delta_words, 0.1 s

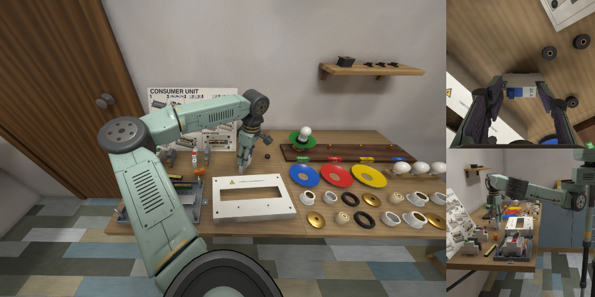R 100 453 445, 0 100 0, 58 0 81, 58. Base. Head 0 42. Camera 518, 0 67 74, 100 0 0

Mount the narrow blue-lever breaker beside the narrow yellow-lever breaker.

R down 2 tipaway 0 B500500500
